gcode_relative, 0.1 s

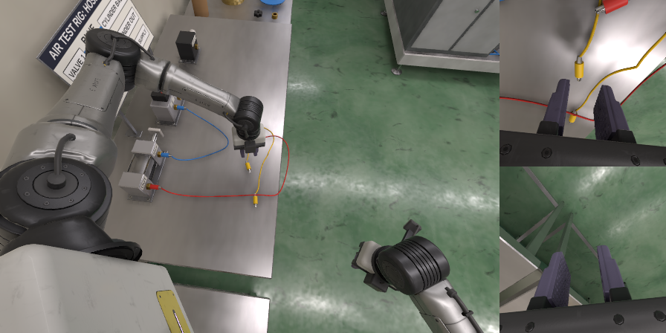R 441 -63 177, 5 2 -100, 43 -90 0, 34. L 395 384 96, -2 -4 -100, 91 -41 -1, 31. Base. Head 58 64. Camera 193 53 769, 23 37 -90, 85 -53 0

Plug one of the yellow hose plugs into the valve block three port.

T2 G91 G1 X-2.3 Y1.0 Z-15.5 A-0.4 B0.2 C2.8 S30.5
